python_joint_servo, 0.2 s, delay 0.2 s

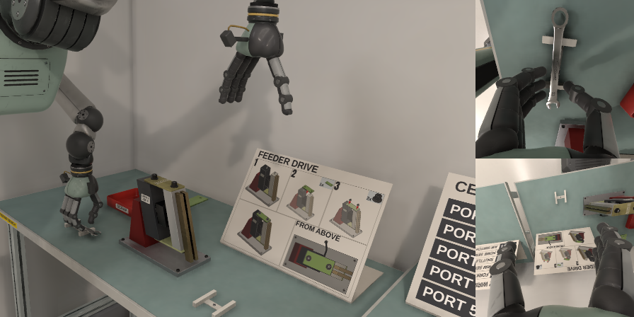R joints -12 126 23 124 -73 33 51, 406 -372 471, 0 0 -100, 0 100 0, 126, tips 0 -75 145, 23 74 147, 0 74 147, -23 74 147. L joints 62 43 -113 114 -57 -36 -19, 310 193 35, 0 0 -100, 99 10 0, 28, tips 0 24 145, 23 -22 147, 0 -22 146, -23 -21 146. Torso joints 861. Base. Camera -239 -937 598, 70 66 -28, 70 -71 6
right.servo_j([-0.218, 2.208, 0.398, 2.167, -1.281, 0.569, 0.882])
right.gripper.move(0.126)
right.move_thumb(0.000, -0.075, 0.145)
right.move_index(0.023, 0.074, 0.147)
right.move_middle(0.000, 0.074, 0.147)
right.move_ring(-0.023, 0.074, 0.147)
left.servo_j([1.078, 0.751, -1.975, 1.992, -0.993, -0.621, -0.339])
left.gripper.move(0.028)
left.move_thumb(0.000, 0.024, 0.145)
left.move_index(0.023, -0.022, 0.147)
left.move_middle(0.000, -0.022, 0.146)
left.move_ring(-0.023, -0.021, 0.146)
torso.move(0.861)
base.move(0.000, 0.000, 0.000)

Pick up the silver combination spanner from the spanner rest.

left.servo_j([1.066, 0.819, -1.947, 2.027, -0.991, -0.629, -0.202])
